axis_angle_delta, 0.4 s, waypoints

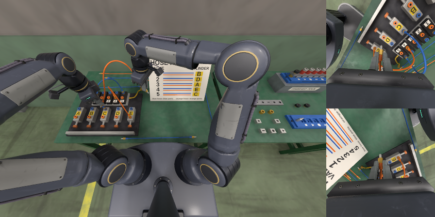R 416 94 279, 0 3 -100, -91 41 1, 10. L 332 307 270, 5 -7 -100, 84 54 0, 10. Base. Head 0 60. Camera 39 1 715, 50 0 -87, 0 -100 0

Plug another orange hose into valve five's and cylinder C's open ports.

right position: 6.3 13.4 -0.3; rotation: 0.45 -0.17 0.87 18.6; gripper: 0.0
left position: -1.5 8.4 -1.3; rotation: -0.38 -0.38 0.84 27.4; gripper: 0.0
base: 0.0 0.0 0.0
